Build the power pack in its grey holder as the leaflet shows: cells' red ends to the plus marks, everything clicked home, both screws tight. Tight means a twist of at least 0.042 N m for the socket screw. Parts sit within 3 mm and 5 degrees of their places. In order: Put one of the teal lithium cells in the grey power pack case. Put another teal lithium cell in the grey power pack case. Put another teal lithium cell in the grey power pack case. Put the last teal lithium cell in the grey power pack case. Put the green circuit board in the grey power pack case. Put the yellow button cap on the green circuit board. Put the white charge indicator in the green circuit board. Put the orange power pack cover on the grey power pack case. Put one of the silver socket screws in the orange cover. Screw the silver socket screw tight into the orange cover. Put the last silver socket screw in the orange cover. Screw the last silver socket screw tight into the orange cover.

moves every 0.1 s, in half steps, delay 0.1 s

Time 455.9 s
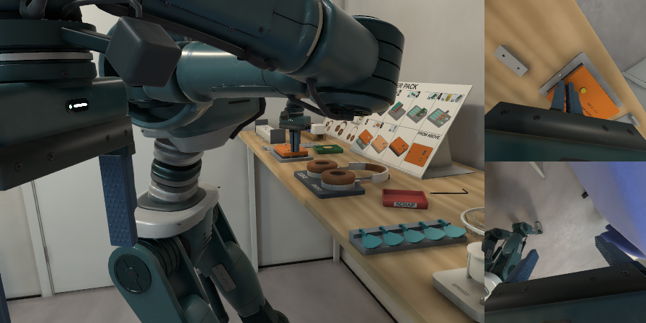C514 R471533307498600499474499403110e529501350 L545577594500600499429501570005e486477581

L500500500500518500500
L500500500500522500500
L500500500500522500500
L500500500500522500500
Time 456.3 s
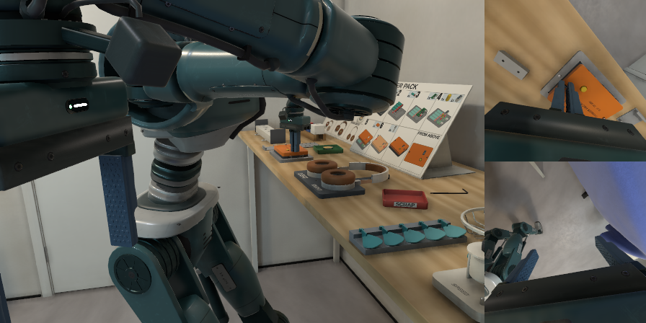C514 R471533307498600499474499403110e529501350 L545577594500600499436501577005e486477581

L500500500500522500500
L500500500500522500500
L500500500500522500500
L500500500500514500500
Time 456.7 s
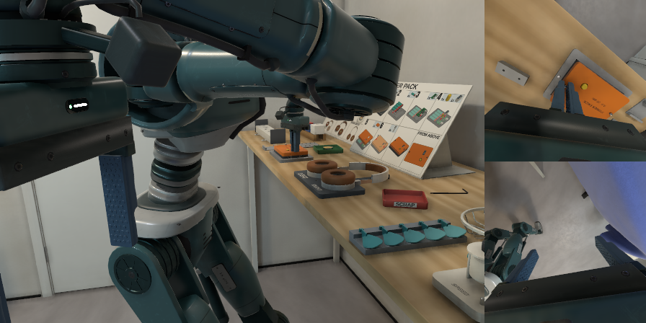C514 R471533307498600499474499403110e529501350 L545577594500600499449501586005e486477581

hold
hold
hold
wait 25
L500492500500500500519
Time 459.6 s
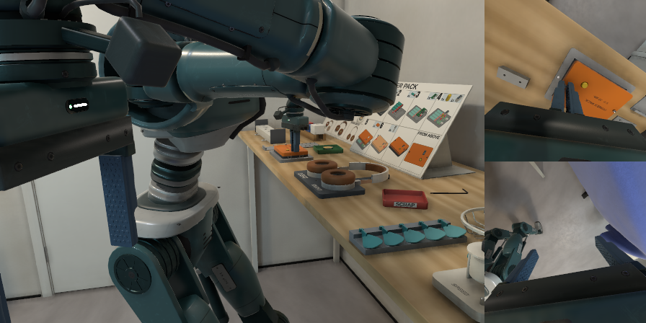C514 R471533307498600499474499403110e529501350 L545577594500600499455501589005e486478581

L499482502500500500539
L499468502
L498458499500500500540
L496442494500500500540
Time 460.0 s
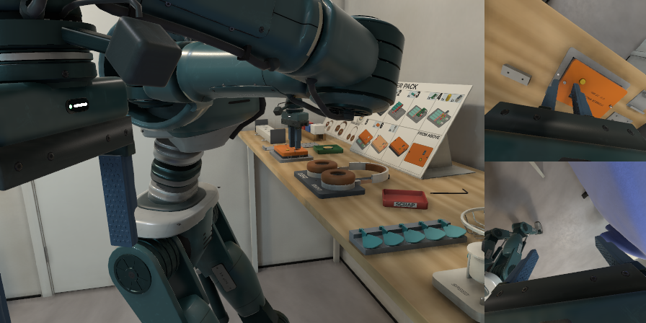C514 R471533307498600499474499403110e529501350 L545573594500600499455501589030e484476580

L491430491500500500540
L485422487500500500540
L484422486500500500540
L484430486499500502540
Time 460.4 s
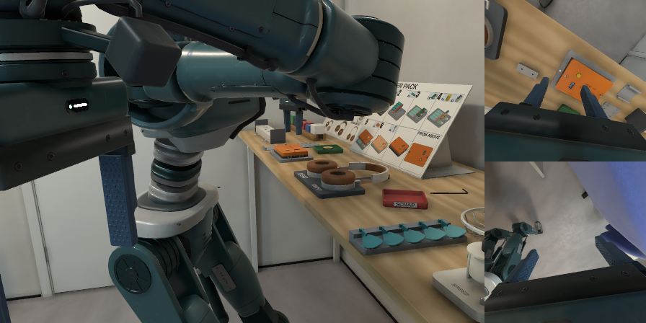C514 R471533307498600499474499403110e529501350 L543558592501600500455500589066e477471577

L485442487497500501539
L491458491
L494472494500500500500
L497486497
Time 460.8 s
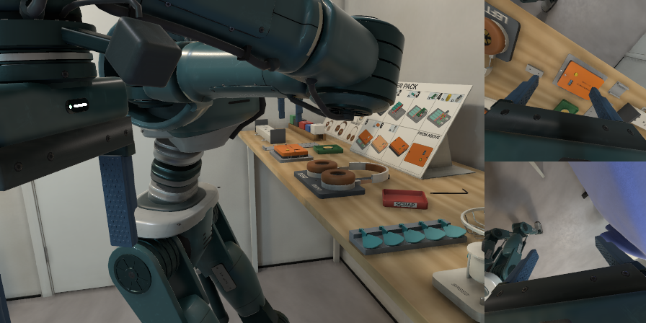C514 R471533307498600499474499403110e529501350 L540547590500600499455501589102e471467573

hold
hold
hold
hold
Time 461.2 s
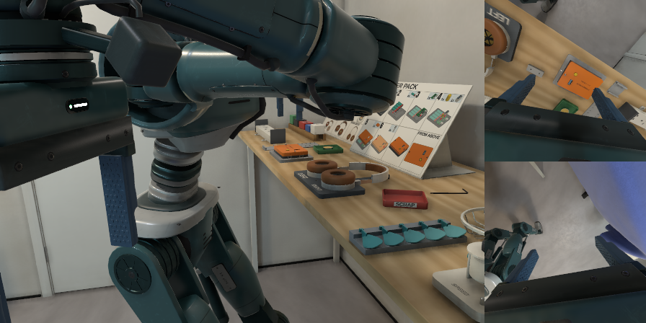C514 R471533307498600499474499403110e529501350 L540546589500600499455501589110e470466572

hold
hold
hold
hold
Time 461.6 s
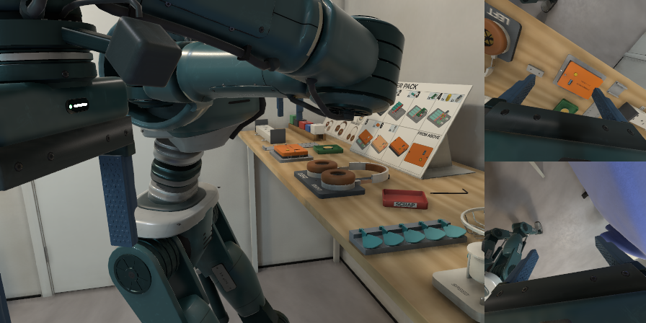C514 R471533307498600499474499403110e529501350 L540546589500600499455501589110e470466572

hold
hold
hold
hold
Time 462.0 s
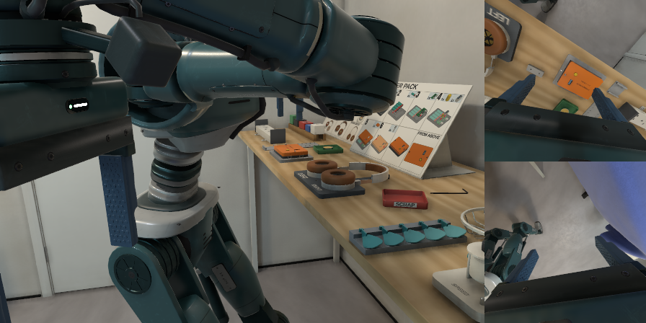C514 R471533307498600499474499403110e529501350 L540546589500600499455501589110e470466572

done
